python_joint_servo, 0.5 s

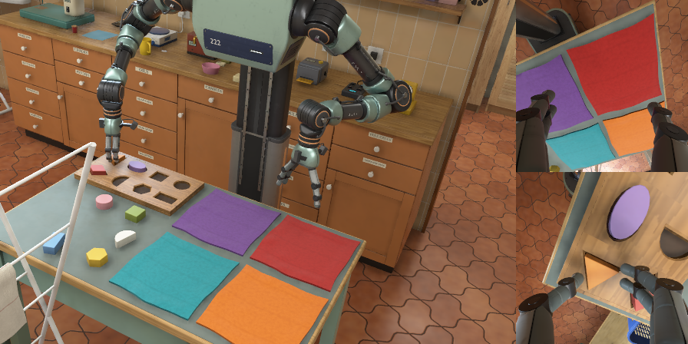R joints -45 52 114 39 -61 -9, 208 -410 873, 1 1 -100, 87 49 1, 51, tips 0 -35 145, 12 34 147, -12 33 146. L joints -38 39 142 27 -91 -85, 249 295 999, 11 0 -99, 42 91 5, 126, tips 0 75 145, 12 -74 147, -12 -74 147. Torso joints 890. Base. Camera 1459 678 1811, -79 -34 -52, -44 89 9
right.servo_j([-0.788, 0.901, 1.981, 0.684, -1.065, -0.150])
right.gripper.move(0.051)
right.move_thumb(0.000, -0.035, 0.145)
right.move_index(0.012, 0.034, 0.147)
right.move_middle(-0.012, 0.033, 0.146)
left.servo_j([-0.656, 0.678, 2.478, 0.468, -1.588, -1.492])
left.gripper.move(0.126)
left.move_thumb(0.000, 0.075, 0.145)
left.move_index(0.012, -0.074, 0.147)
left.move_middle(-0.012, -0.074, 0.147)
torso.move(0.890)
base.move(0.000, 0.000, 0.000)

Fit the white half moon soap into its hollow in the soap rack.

right.servo_j([-0.502, 0.621, 2.022, 0.542, -1.447, -0.471])
right.gripper.move(0.048)
right.move_thumb(0.000, -0.033, 0.146)
right.move_index(0.012, 0.032, 0.147)
right.move_middle(-0.012, 0.031, 0.146)
